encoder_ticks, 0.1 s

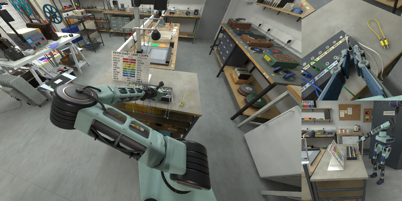R joints -67 63 -64 126 18 2 63, 542 -78 1013, 51 -62 -59, -77 -64 1, 10. Torso joints 456. Base. Camera -4 123 1588, 64 -10 -76, -16 -99 0
1282,2768,1323,3477,2248,2068,2770,10,456,0,0,2048

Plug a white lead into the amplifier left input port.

1378,2751,1379,3457,2212,1960,2731,0,456,0,0,2048
